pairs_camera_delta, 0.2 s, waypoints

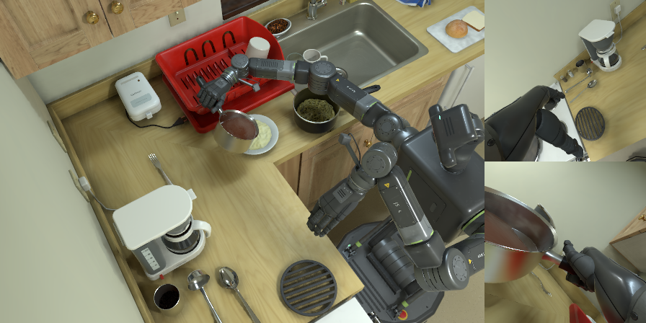R -135 -178 1695, -53 78 34, -36 16 -92, 0, tips 54 100 78, 22 31 66, 5 35 69, -11 35 65, -28 39 63. L 228 135 1208, 6 53 85, 86 -46 22, 96, tips 15 12 123, 21 -106 124, 4 -106 125, -13 -107 122, -28 -104 102. Camera 1485, -6 -52 -85

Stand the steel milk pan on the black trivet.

R: position x=+2 y=-1 z=-2 rotation rx=-1.0 ry=+1.3 rz=-0.7 thumb thumb_x=+0 thumb_y=+0 thumb_z=+0 index index_x=+0 index_y=+3 index_z=-2 middle middle_x=+0 middle_y=+2 middle_z=-6 ring ring_x=+0 ring_y=+2 ring_z=-4 little little_x=+0 little_y=+0 little_z=-1 | L: position x=+0 y=+0 z=+0
